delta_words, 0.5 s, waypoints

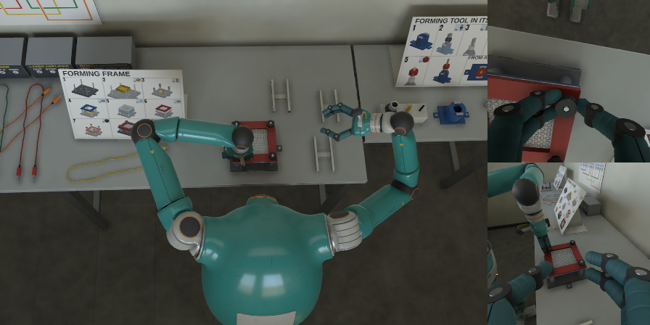R 328 1462 647, -87 45 20, 20 -4 98, 40, tips 0 -29 146, 12 28 146, -12 28 146. L 45 1680 603, -4 100 9, -99 -3 -15, 17, tips 0 16 145, 12 -17 146, -12 -19 146. Base. Camera 1784, 4 94 33, 100 -4 0

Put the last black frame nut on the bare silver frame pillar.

R right 0 close 1t500500500i500499500m500500499 L right 0 cw 2 close 14t500493497i500505499m500506499
